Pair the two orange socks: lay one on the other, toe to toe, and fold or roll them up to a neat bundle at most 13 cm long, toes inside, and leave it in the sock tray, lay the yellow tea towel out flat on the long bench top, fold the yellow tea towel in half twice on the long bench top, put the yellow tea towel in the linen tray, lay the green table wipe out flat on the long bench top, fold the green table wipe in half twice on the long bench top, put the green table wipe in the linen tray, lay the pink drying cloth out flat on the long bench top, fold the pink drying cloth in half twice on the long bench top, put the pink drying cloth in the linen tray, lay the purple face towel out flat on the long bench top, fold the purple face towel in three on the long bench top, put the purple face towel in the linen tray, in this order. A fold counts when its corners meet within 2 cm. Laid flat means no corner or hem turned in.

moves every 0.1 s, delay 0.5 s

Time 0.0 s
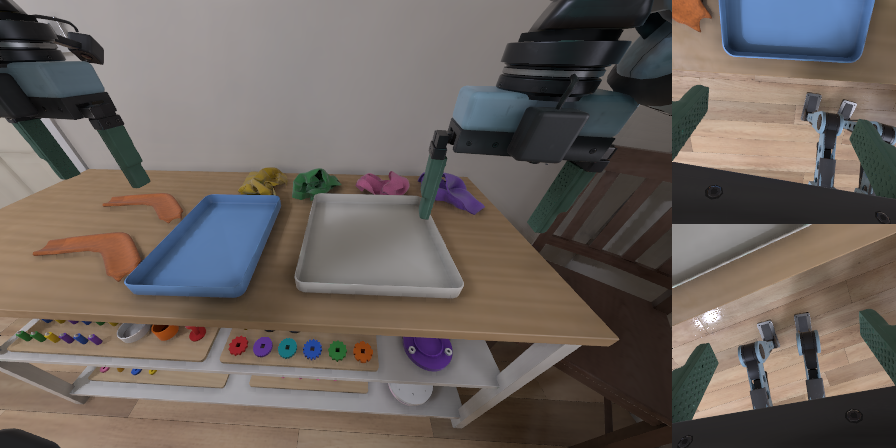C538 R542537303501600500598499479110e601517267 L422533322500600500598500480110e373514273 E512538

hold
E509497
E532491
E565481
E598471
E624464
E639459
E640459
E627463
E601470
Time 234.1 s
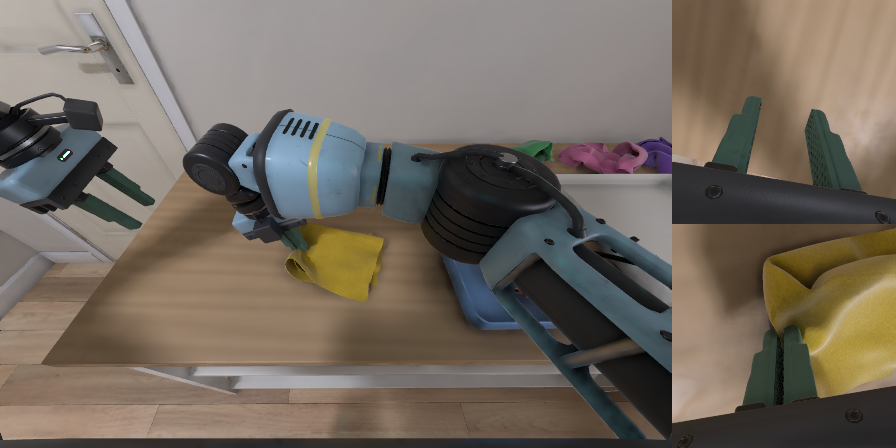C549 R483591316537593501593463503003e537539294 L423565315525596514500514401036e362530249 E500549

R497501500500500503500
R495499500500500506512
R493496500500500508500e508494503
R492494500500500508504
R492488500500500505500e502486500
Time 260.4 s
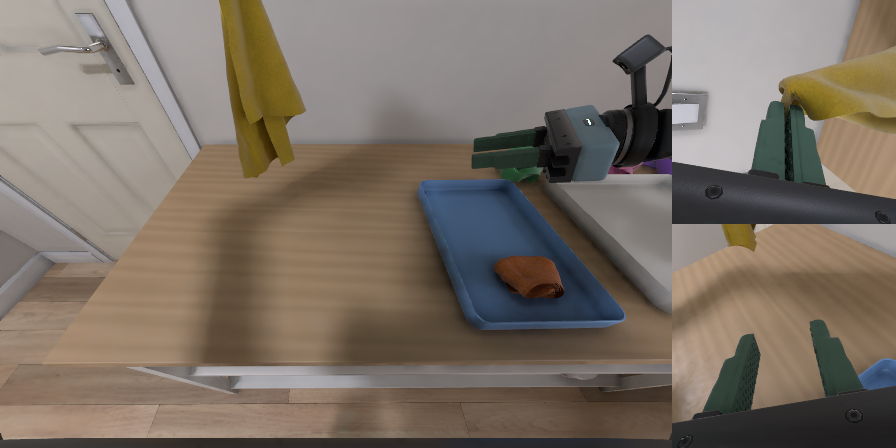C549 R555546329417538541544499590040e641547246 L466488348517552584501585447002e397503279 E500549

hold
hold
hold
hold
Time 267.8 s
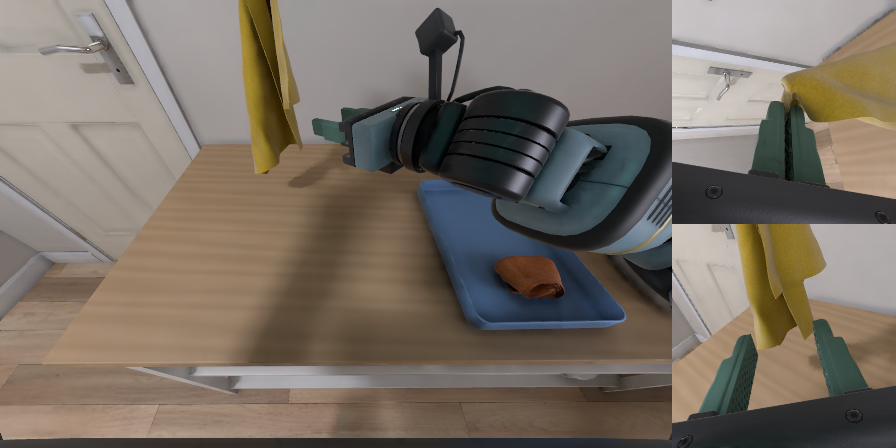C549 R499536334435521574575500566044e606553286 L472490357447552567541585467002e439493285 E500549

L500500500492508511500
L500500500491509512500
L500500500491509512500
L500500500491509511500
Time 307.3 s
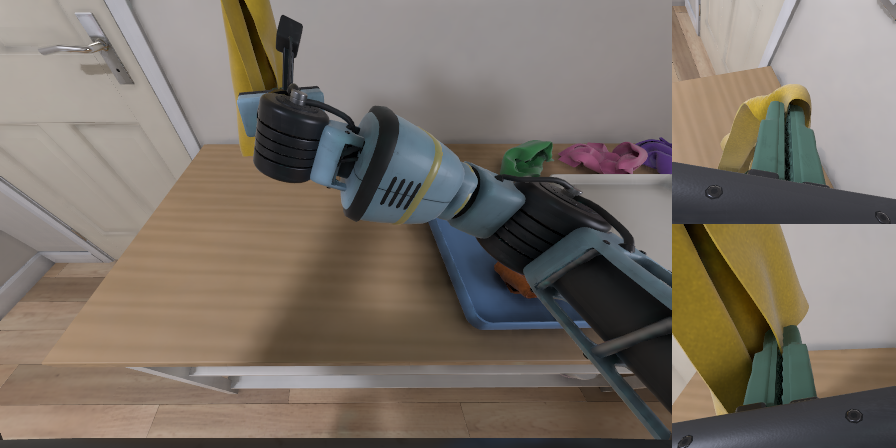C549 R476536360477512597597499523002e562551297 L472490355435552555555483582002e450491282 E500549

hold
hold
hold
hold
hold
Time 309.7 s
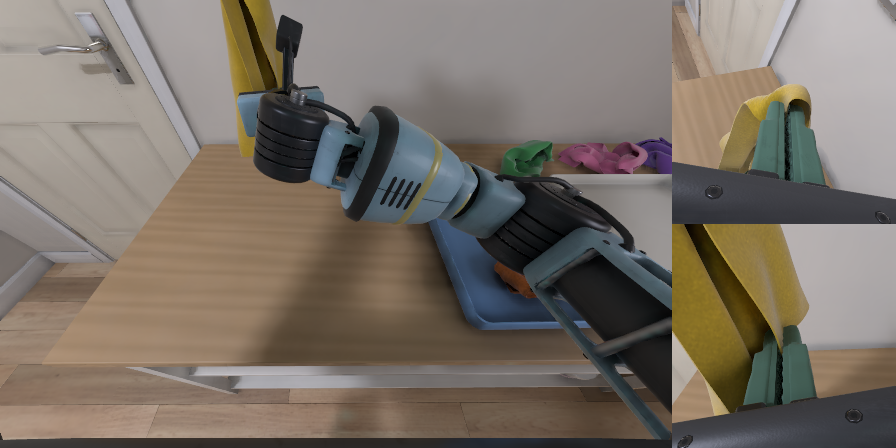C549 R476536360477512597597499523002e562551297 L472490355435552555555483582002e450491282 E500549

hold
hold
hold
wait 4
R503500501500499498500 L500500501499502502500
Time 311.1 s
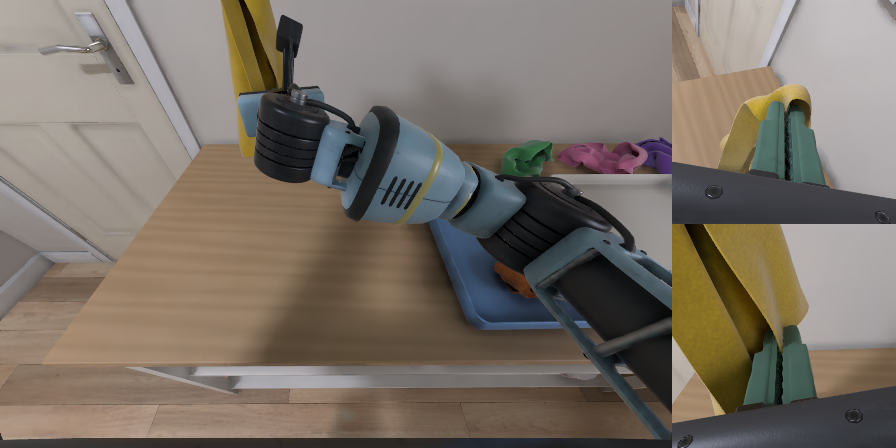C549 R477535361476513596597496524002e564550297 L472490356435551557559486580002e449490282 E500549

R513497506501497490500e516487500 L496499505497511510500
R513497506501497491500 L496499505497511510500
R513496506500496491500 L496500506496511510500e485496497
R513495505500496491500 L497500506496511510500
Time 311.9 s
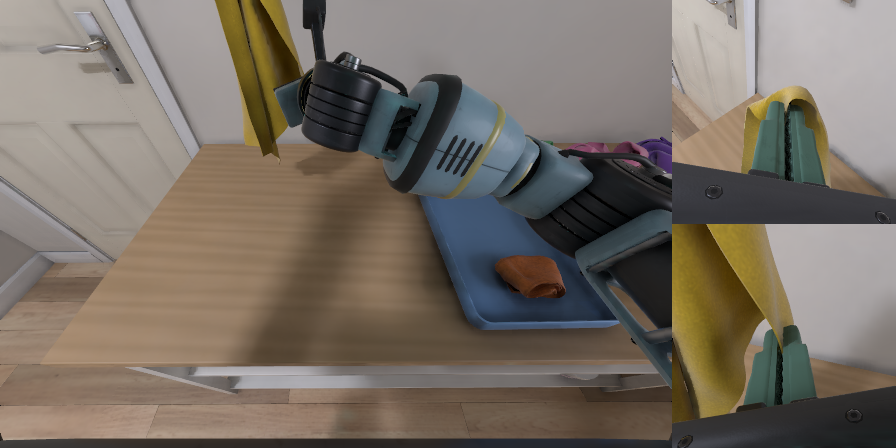C549 R489533365472519594590470533002e577542297 L469489361443539572581515556002e437489282 E500549

R512493505500497491500 L498503506497511510500e485509504
R512492505500497491500 L498504507496511511500e486514508
R512491506500497491500 L498504507496511511500e485514507
R511491504500497491500 L499505507497511510500e486514506
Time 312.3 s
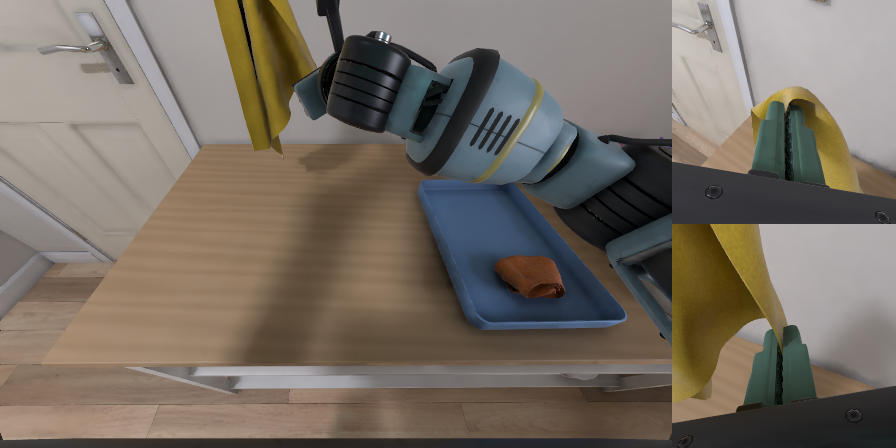C549 R494531367471522593584459536002e583537296 L468489363449536578586528543002e430489281 E500549

R511491504500497490500 L499506506497511510500e487514506
R511491505500497490500 L499505507497511510500
R511490505500496491500 L499505507497511510500e487510503
R510491504500496491500 L500506507496511510500e488513504
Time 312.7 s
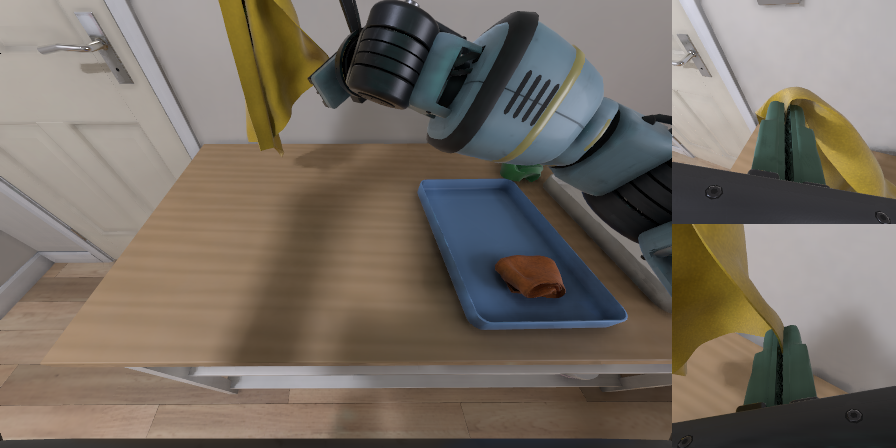C549 R500528370470526592576448540002e587532295 L467491366457533584586544526002e424493283 E500549

R511490505501497491500 L500505507496511510500
R510490505501497491500 L500505506496511511500
R510490505500497491500 L500506505497511510500
R510490504500497490500 L501506506497512510500
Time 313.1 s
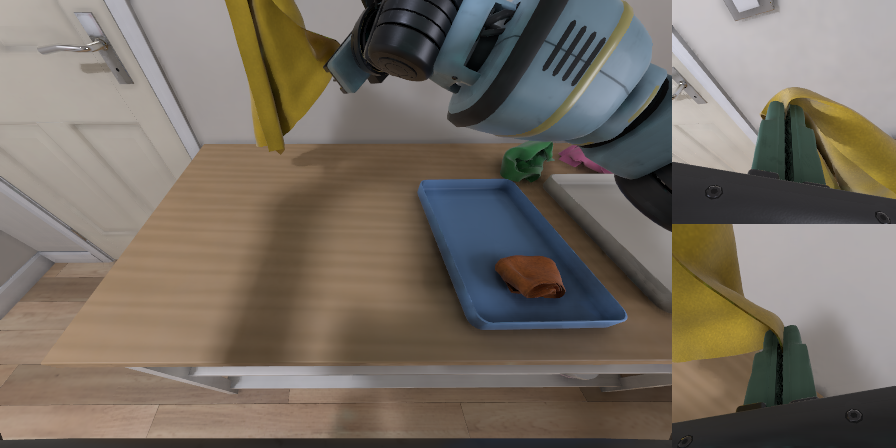C549 R504524372469531590565438543002e590527293 L467493368467531589581558510002e418498285 E500549

R510491504500497490500 L501507507496512510500
R510490504500497491500 L501506507496511510500
R510490505500497491500 L501506507496511510500
R510490505501497491500 L501506507497511510500
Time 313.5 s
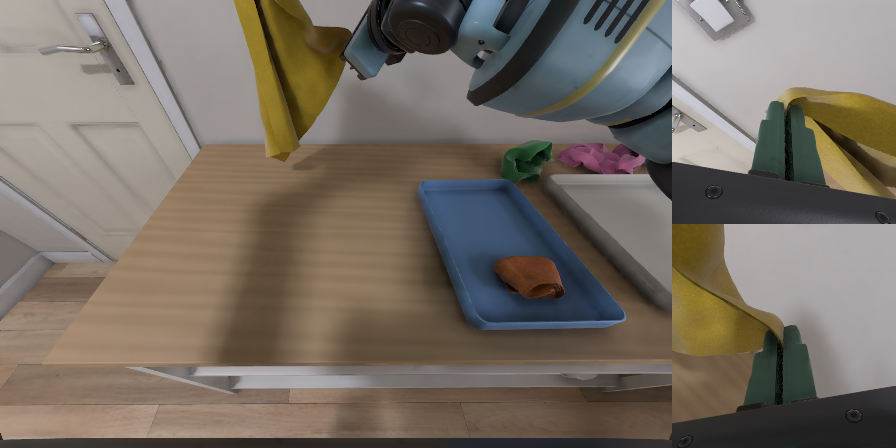C549 R509520374469534589554429546002e591522292 L467495371477532592571570494002e413502286 E500549

R510490505501497491500 L501506507497511510500
R509489505500497491500 L502506506496511511500
R509489504500497490500 L502506506496511510500
R508489504500497490500 L502507506497511510500
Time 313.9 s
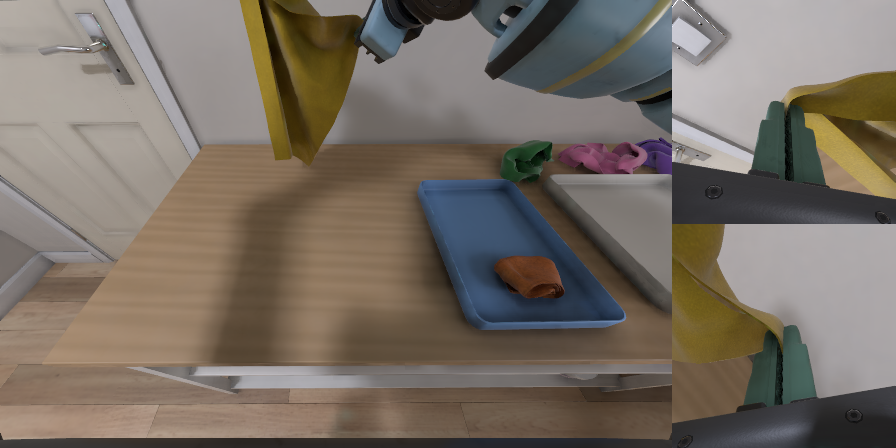C549 R514516376470538588541422548002e592518291 L467498374488534593558579479002e410503285 E500549

R508489504500497491500 L502507507497512510500
R507489504500497491500 L502508507496511510500
R507488505501497491500e495488497 L503508506496511510500
R507488505501497491500 L504508506497511510500e502499500
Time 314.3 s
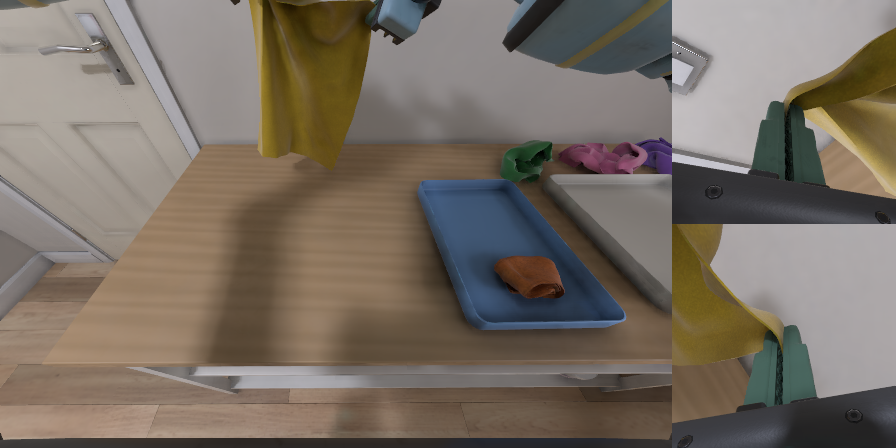C549 R518511378472542586528417549002e591514290 L468501377498538592540585466002e408504285 E500549

R507489504500497491500 L504507506497511510500
R505491503500498493500 L503504505497509508500
R503493502500498495500 L502504503498506505500
hold
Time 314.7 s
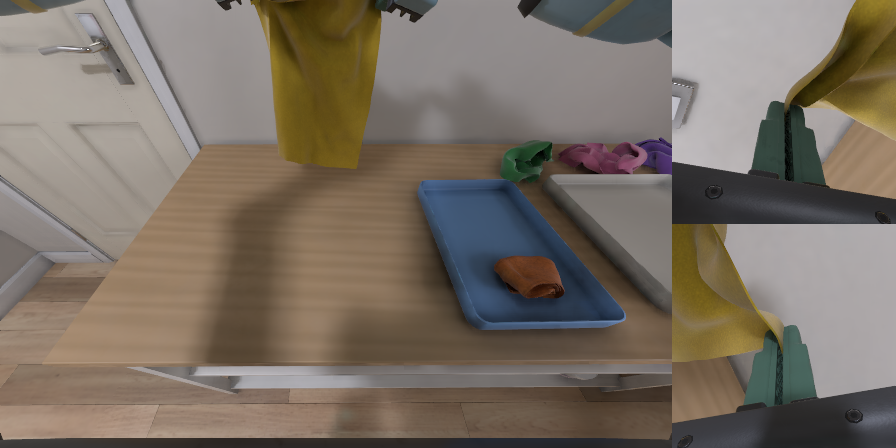C549 R522505380474546585512414550002e590509288 L469504380508544589518588455002e407506285 E500549

L500501501
hold
hold
L500500500500500501500
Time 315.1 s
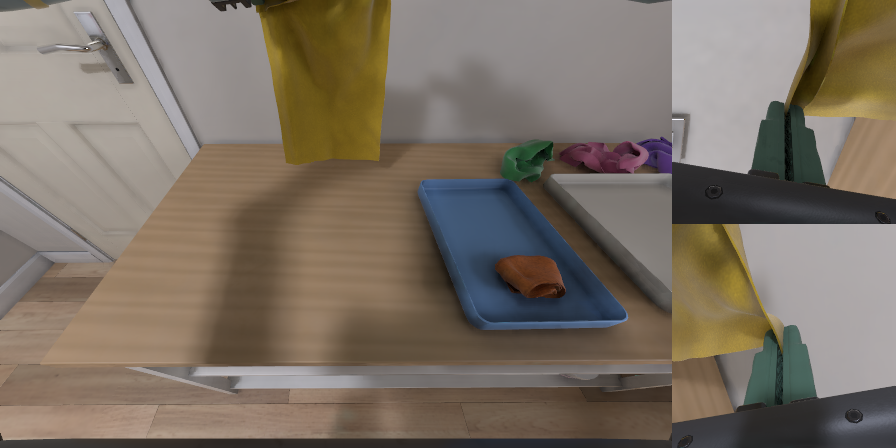C549 R524501381476548584502413550002e587506288 L470506382514549586502587451002e409505286 E500549

hold
hold
hold
hold
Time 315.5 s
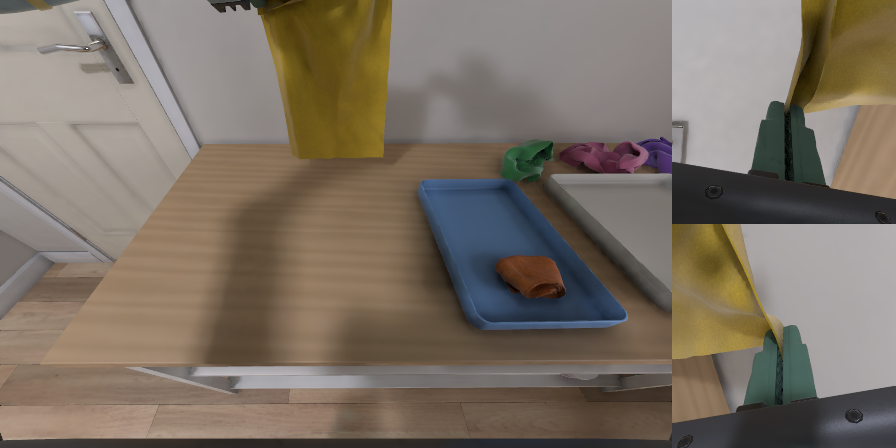C549 R524501381476548584500413550002e587506288 L470507382515549586501587450002e409505286 E500549

hold
hold
hold
hold
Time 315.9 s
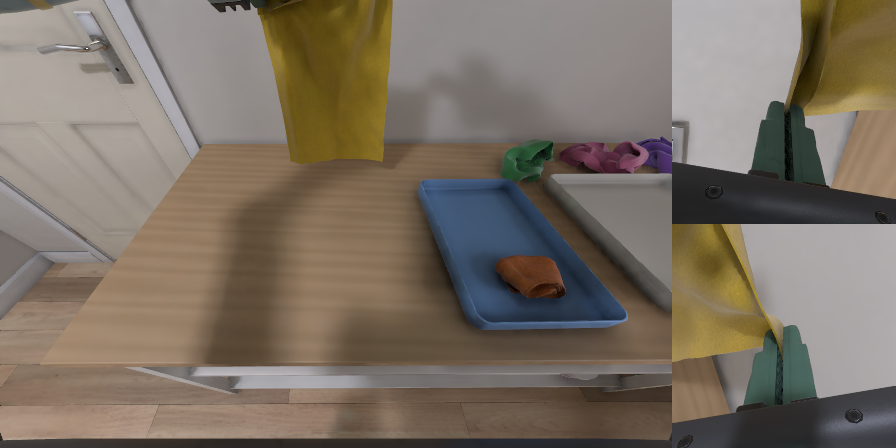C549 R524501382476548584500413550002e587506288 L470507382514549586501587450002e409505286 E500549

hold
hold
hold
hold
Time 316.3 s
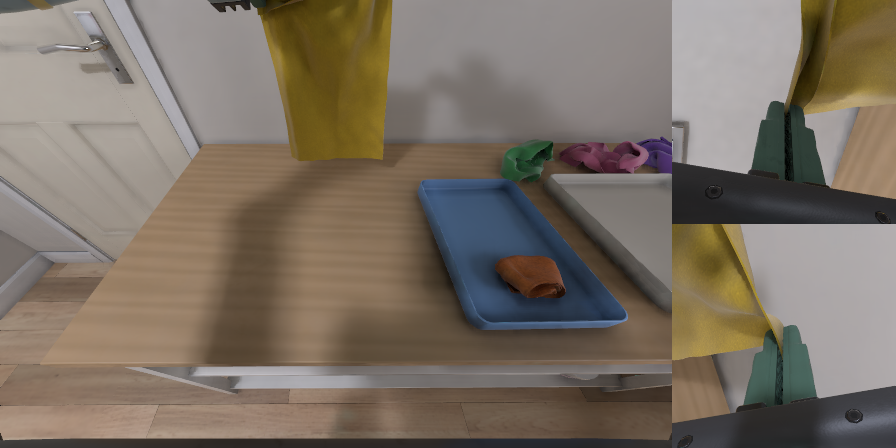C549 R524501382476548584500413550002e587506288 L470507382514549586501587450002e409505286 E500549

hold
hold
hold
hold
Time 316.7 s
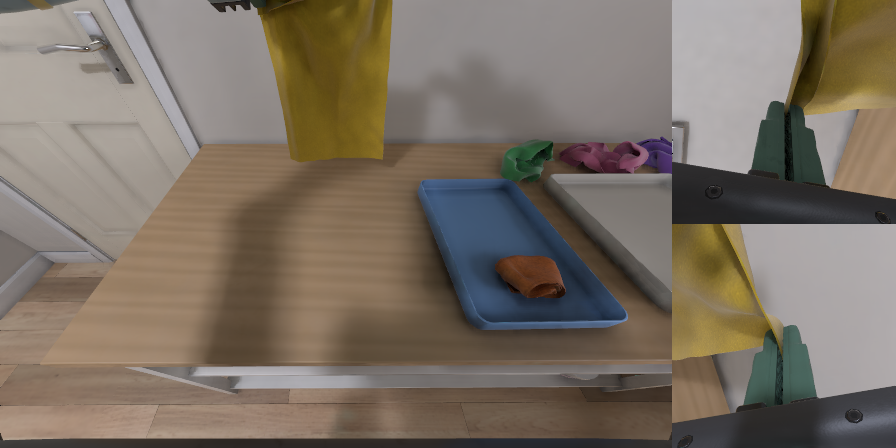C549 R524501382476548584500413550002e587506288 L470507382514549586501587450002e409505286 E500549

hold
hold
hold
hold
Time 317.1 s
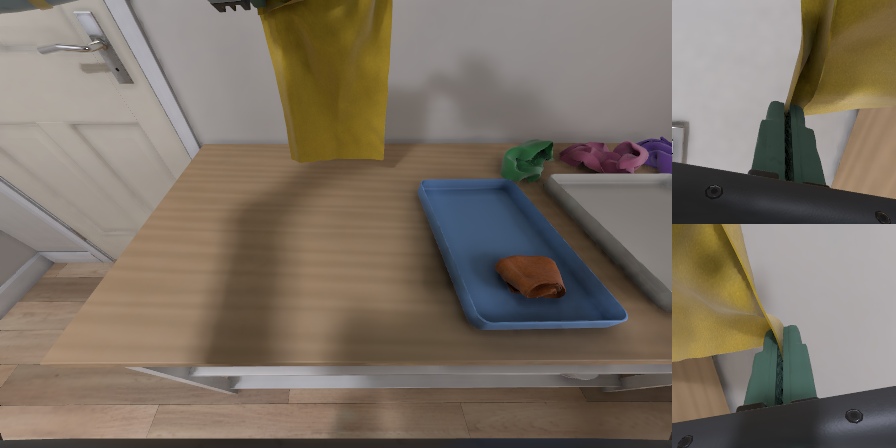C549 R524501382476548584500413550002e587506288 L470507382514549586501587450002e409505286 E500549

hold
hold
hold
hold
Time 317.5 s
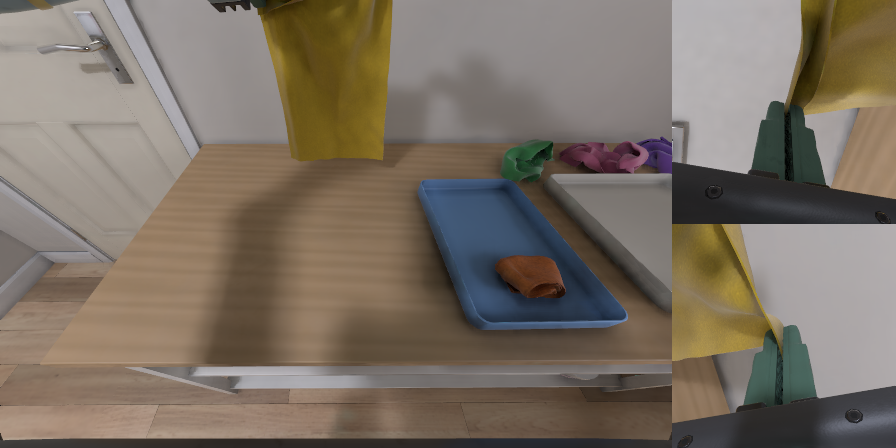C549 R524501382476548584500413550002e587506288 L470507382514549586501587450002e409505286 E500549

hold
hold
hold
hold
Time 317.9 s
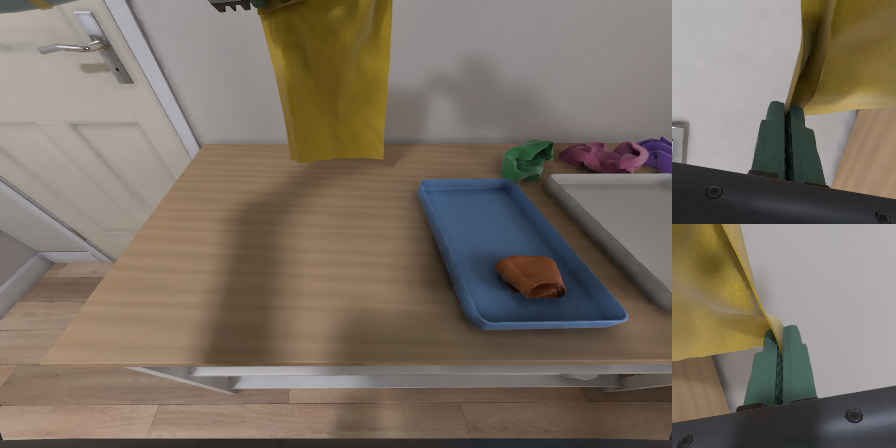C549 R524501382476548584500413550002e587506288 L470507382514549586501587450002e409505286 E500549

R502500507 L499500506499500500500
R503501515 L497501514
R504504521499500500500 L496504521499500500500
R504507523498500500500 L495507523498500500500
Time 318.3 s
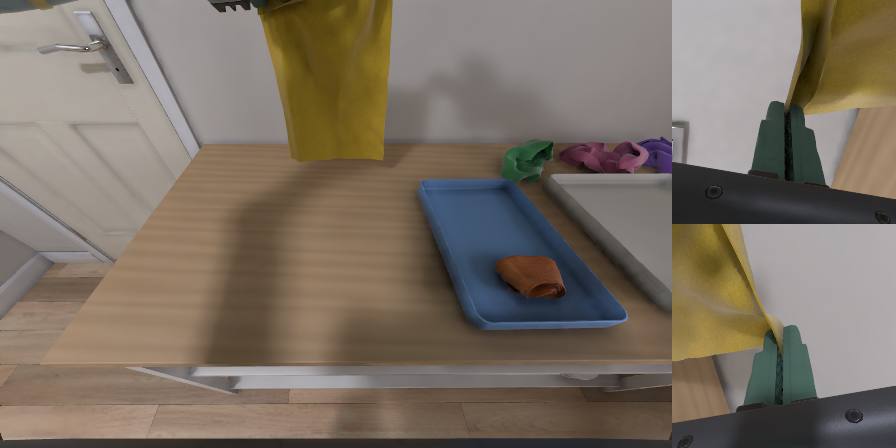C549 R524501382476548584500413550002e587506288 L470507382514549586501587450002e409505286 E500549

R503513517497500500500 L497512517497500500500
R502520508496500500500 L497519508496500500500
R501524497496500500500 L498523498496500500500
R501525490496500500500e515506499 L498524492496500500500
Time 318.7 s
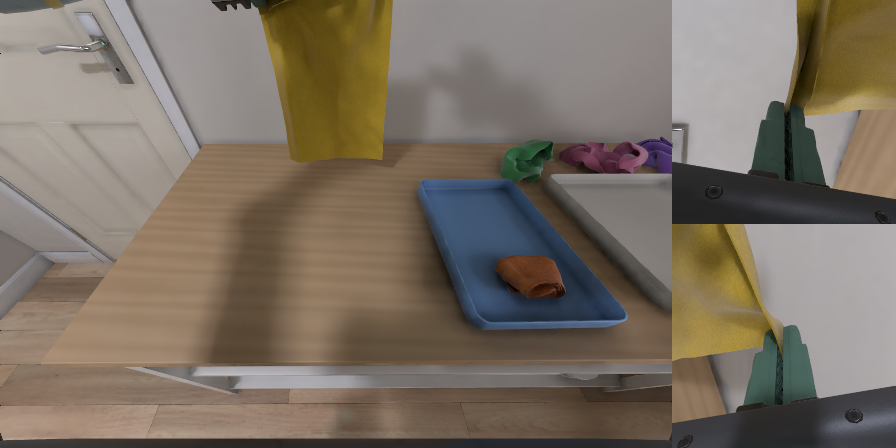C549 R525501387476549584500414550002e583507289 L469507388514550585501586449002e412506287 E500549

R501525485496500500500 L498524488496499500500e487504497
R502523484496500500500 L498523486495500501500
R501523482495500500500 L499522484494500501500
R500522481495500500500 L499522483494500500500
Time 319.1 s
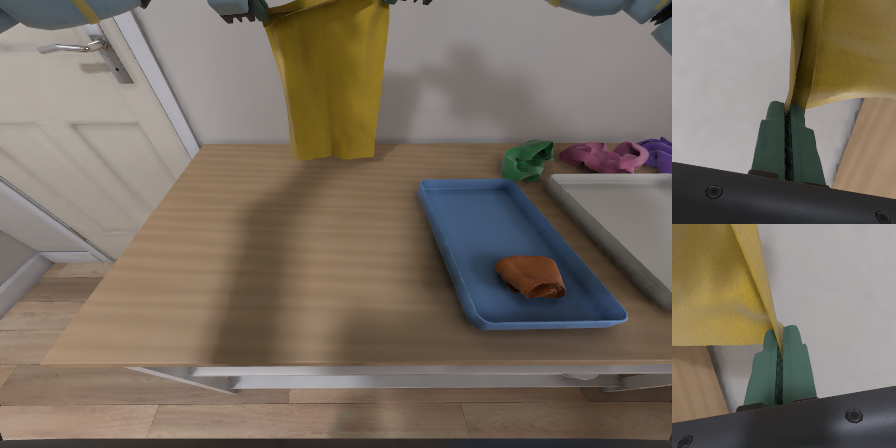C549 R526509391476553581500417555002e581510291 L468515392515555582501583445002e414510289 E500549

R500522480496500500500 L500521482495500500500
R501521480496500500500 L500520481495500500500
R502519480496500500500 L500520481494500500500
R501518479496500500500 L500519480494500500500
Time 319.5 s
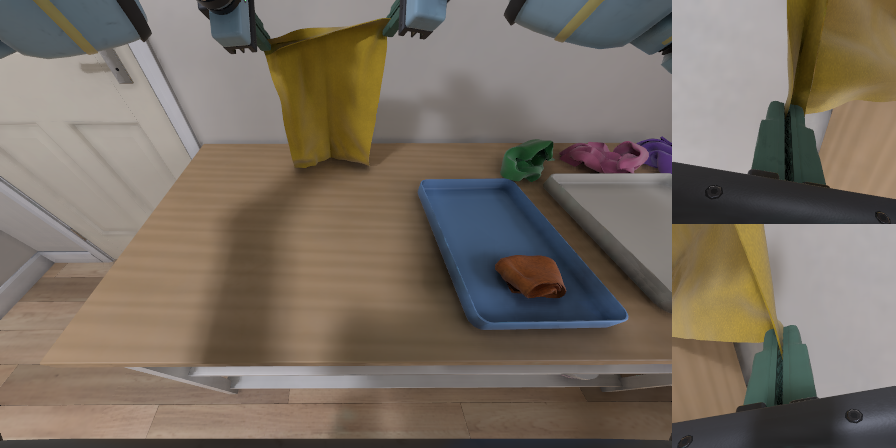C549 R526521383476559577500421561002e589513290 L468526385514561578500579438002e409512288 E500549

R500518478496500499500 L500517479495500500500
R500519477496500500500 L500516480495500500500e490500495
R500519476496500500500 L500517480494500501500
R501518477496500500500 L500518479494500501500
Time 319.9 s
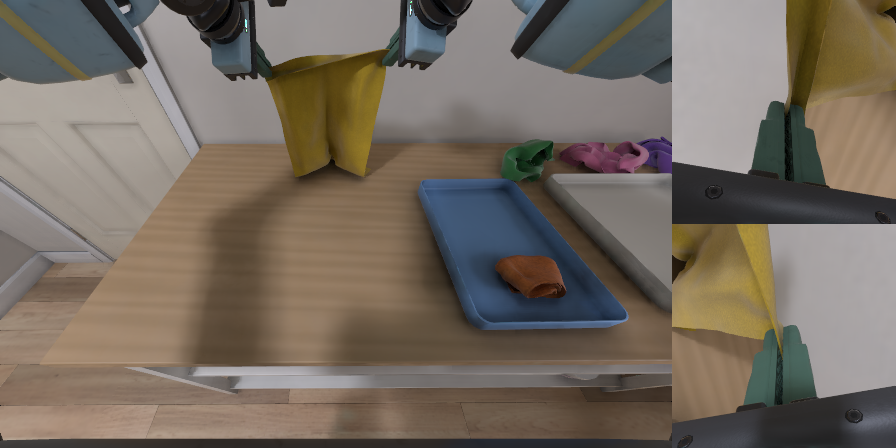C549 R526529374476563574500424565002e595516289 L468535377514567573501574433002e404514287 E500549

R500519477496500500500 L500520479495500500500
R500518477495500500500e510502495 L499518480495500500500
R500518478495500500500 L499517481495500500500
R501518479496500500500 L500517481494500500500
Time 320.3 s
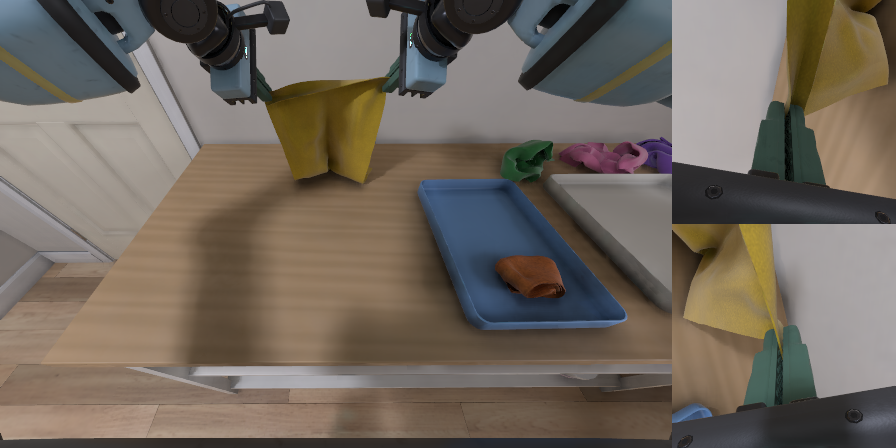C549 R526537366476566571501427568002e601519287 L468541369514571569500570428002e400516285 E500549

R500520479495500500500 L500518481493499501500
R500519478495500500500 L500518481492499502500
R500519477495499500500 L500518481492499502500
R501520478495499500500 L500519481492499501500
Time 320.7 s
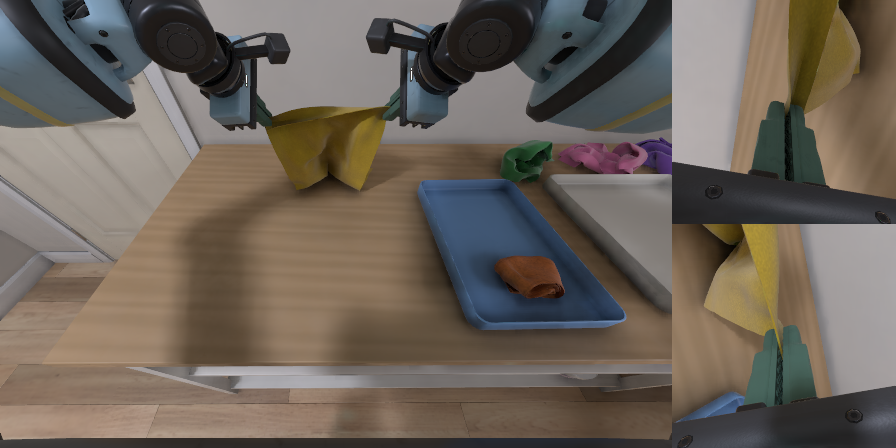C549 R526545356476570567501431573002e605521285 L468549360514576564500564423002e396518284 E500549

R501520479494500500500 L500519480491500501500e499500499
R500521479494500500500e503503498 L500519481491500501500
R500520479494500500500 L500518481492499502500e500503501
R500519479495500500500 L500518480492499502500
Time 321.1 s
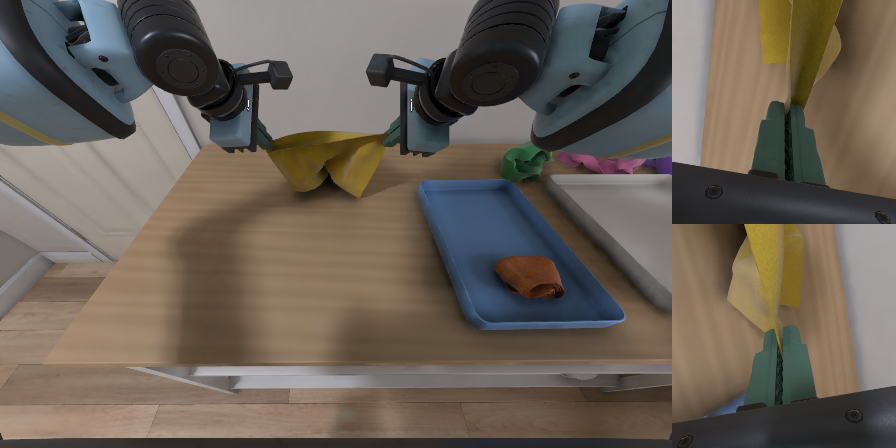C549 R526554345476575561500437578002e609524284 L468558351512583554500554416002e394520284 E500549

R501522479494500500500 L500520479491499502500
R500519480495500500500 L499518480491499501500
R500519478494500500500 L499518479492500501500
R500518477494500500500 L499517479492500502500
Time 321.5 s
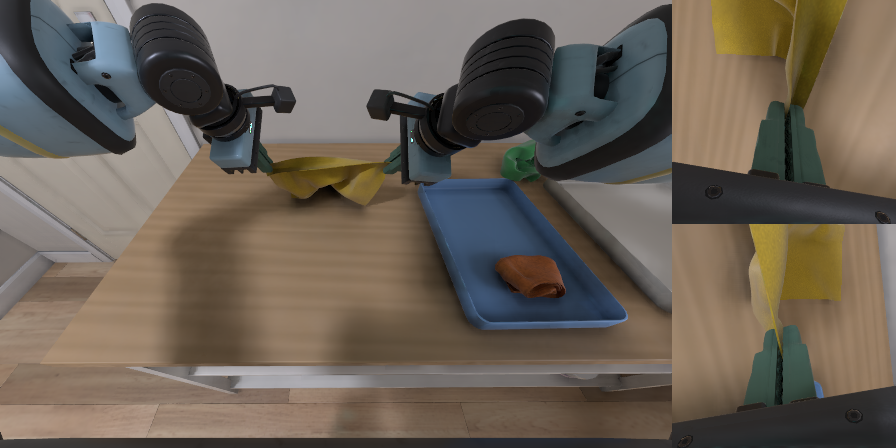C549 R526562337476579556501442582002e611526283 L468565343510589545500545411002e394521283 E500549

R501518478495500500500 L500516479491499502500
R501519479496500500500e504505498 L501515479490499502500
R500518479496500500500 L500515478489500503500e503500502
R499518478495500500500 L499515478489500503500
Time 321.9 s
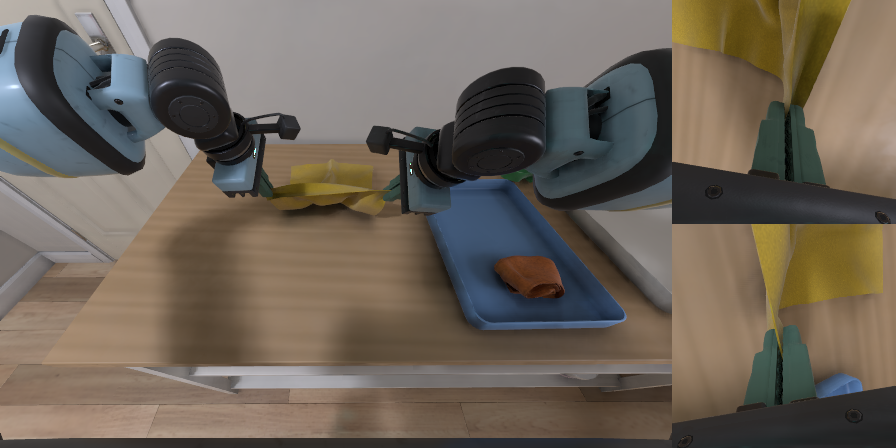C549 R526570328476584549501449586002e613530282 L468573334508594534500534406002e393524284 E500549

R499517478496500500500 L499514479489500503500
R500520477495500500500 L500518478489500503500
R499518477495500500500 L500515479489499502500
R499517477495500500500 L499513479489499502500
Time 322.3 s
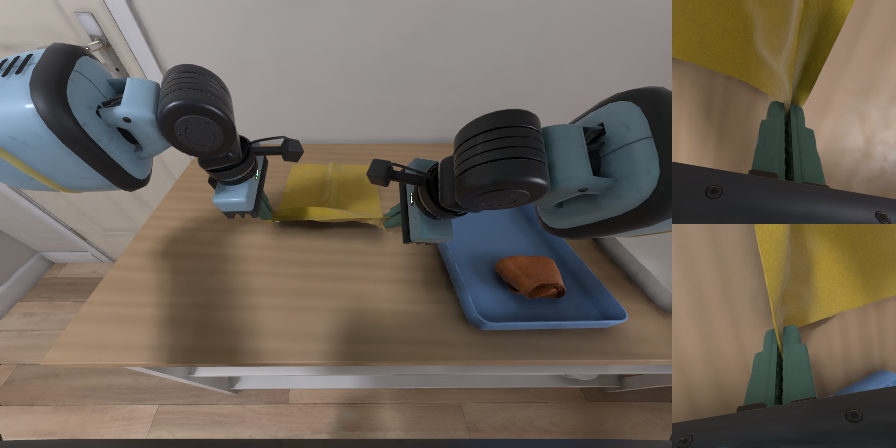C549 R526578318476587544501455589002e614532281 L468580325505598520500520402002e394525284 E500549

R500512482496499500500 L499510484490500502500
R501508488497499500500 L500507489493500501500
R500504494498500500500
L500501498499500500500
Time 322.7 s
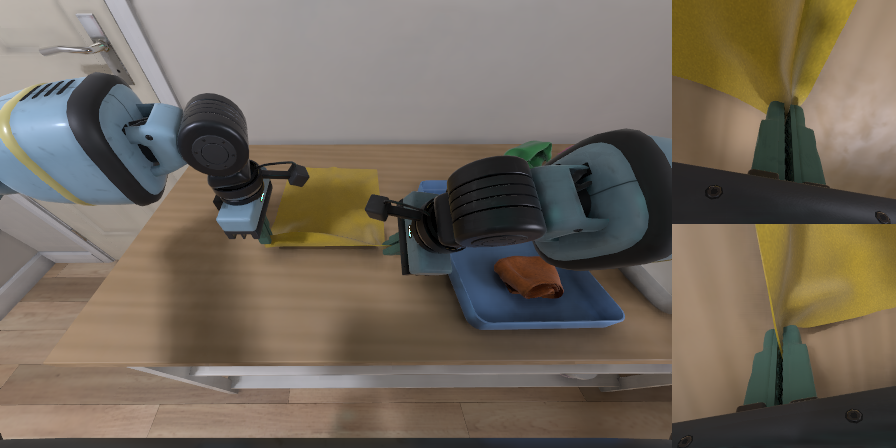C549 R526588308476590537501462593002e615536281 L468587315501600502500502400002e395528286 E500549

L500500500
hold
R500500500
R500501498 L500503499502500500500
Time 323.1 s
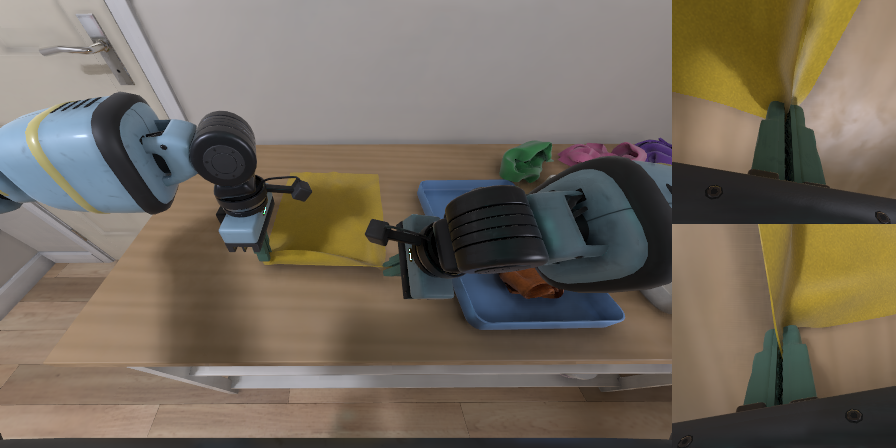C549 R526590303476591534501465594002e615538281 L467590311499600494501494400002e396531287 E500549

R500502496501500500500 L500507498504500500500
R500503495 L500509498504500499500
R500503495501500500500 L500508499504500499500
R500504495502500500500 L499508499504500500500
R501504495502500500507 L499507498503500500514
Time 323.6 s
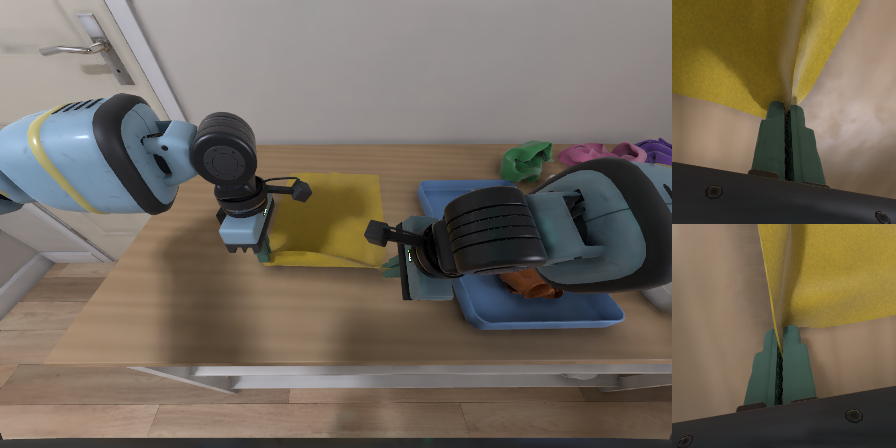C549 R526591303476591534501465594002e615538281 L468591310499600496500496400002e396531286 E500549

R501503497 L500505497501500500506
R500501499501500500511 L500502496500500501507
R500500498 L500500496e500496500
R501499496500500500511 L499500496500500500512
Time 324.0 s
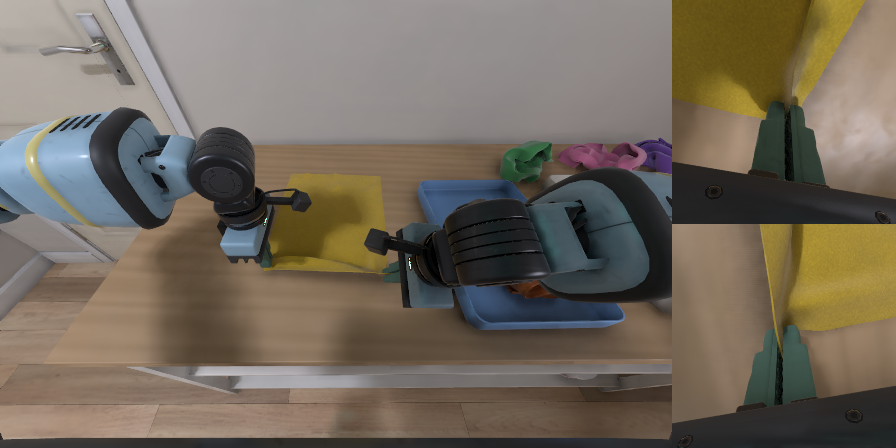C549 R526592301476590536501463593002e615539281 L468594310500600501500501400002e394532286 E500549

R502497496 L499500496
R504497496 L500500496500500500507
R508496497 L501501496
R512495498 L500499496
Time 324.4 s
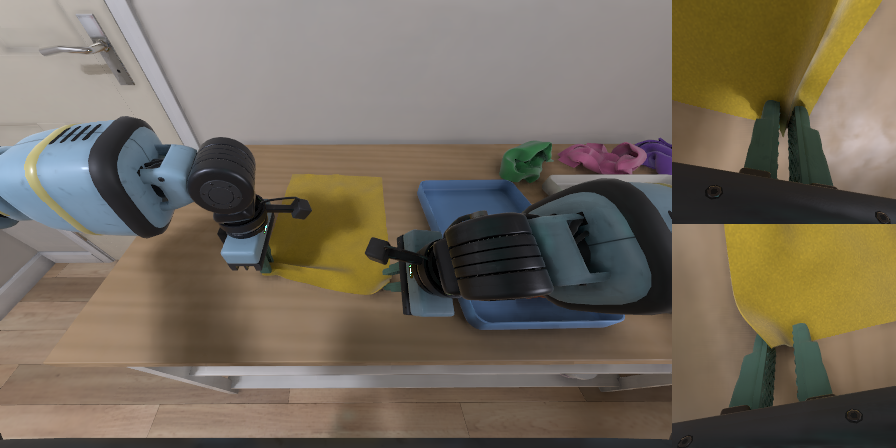C549 R526593300476590537501462592015e615540281 L468595308499600502500502400014e394532286 E500549

R515492499 L499493498
R516487501499500500504 L497486501500500500504
R517481505497500499500 L493479505500500499500
R516477510494501498504 L488475510501500497503
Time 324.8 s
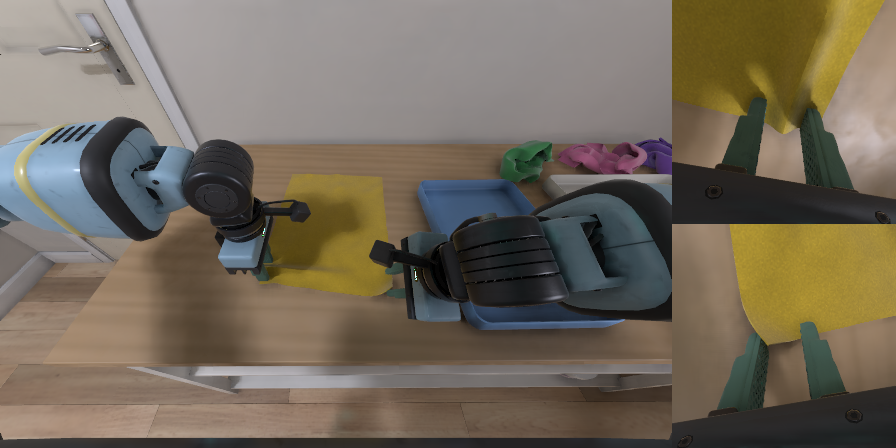C549 R528591298476590537501462593026e617539279 L467595306500600502500502400028e393532285 E500549

R513479517493501497500e503483496 L485476519501500497500
R510482524493501497506 L485480525500500497505e492491493
R508485528493501497500 L486484529500500497500
R507487530493501497500 L486486529501500497500
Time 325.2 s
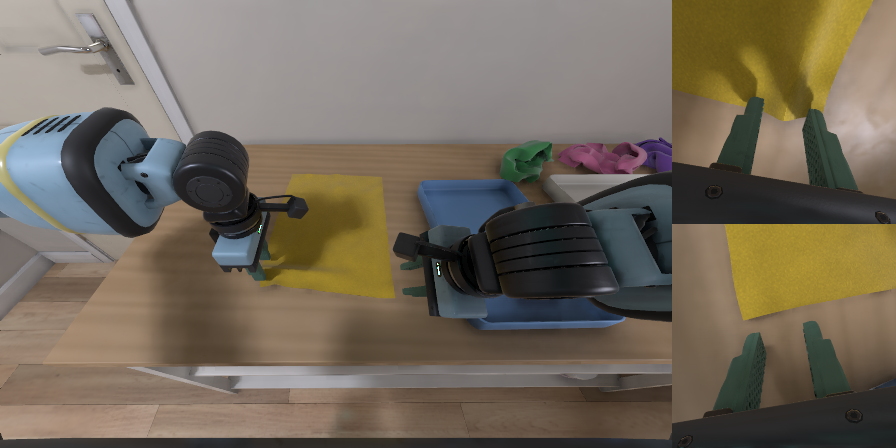C549 R536585299477591534501465594035e623536273 L465588307501600502500502400035e392530284 E500549

R505490532493500497500 L487489529501500498500
R503493533492500497500 L488492528501500498500
R502495534492501497500 L490495526
R502495535493501497500e479494516 L491496524500500499500
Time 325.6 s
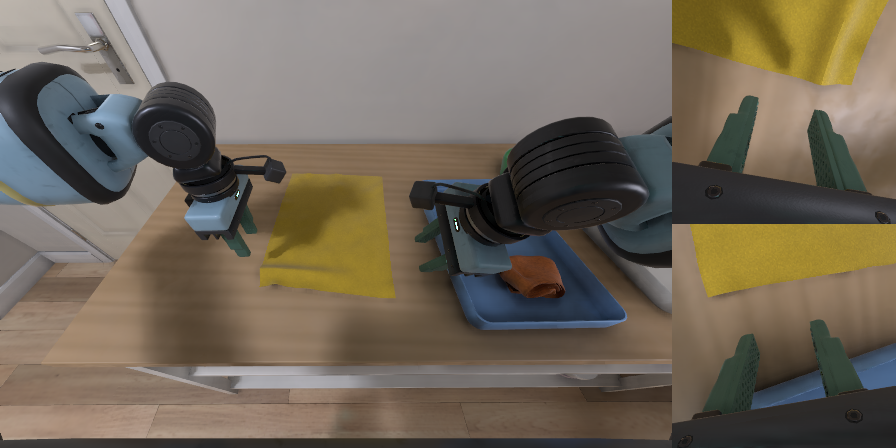C549 R540577308481595526501474597040e623530273 L460580316505600503500503400040e388526280 E500549

R502496535494501497500 L493497523500500499500
R502497533494500497500 L494498521500500499500e506498504
R501498526495500498500 L496499516501500499500
R501499517497500498500 L498499510501500499500
